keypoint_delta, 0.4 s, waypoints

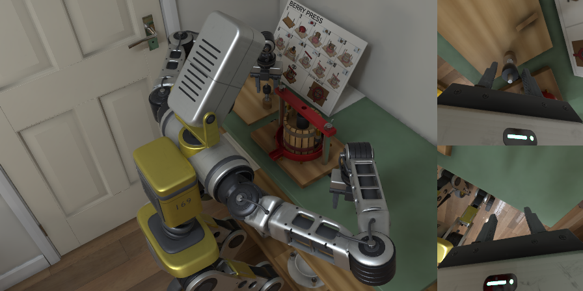R 262 1047 747, 0 100 0, 97 0 -26, 58. L 81 1104 1334, 0 100 -1, 97 -1 -25, 52. Base. Camera 1198, -7 72 69, 100 9 0

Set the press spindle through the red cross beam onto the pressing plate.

R500500500 L500493500470500508530500492 B500500500
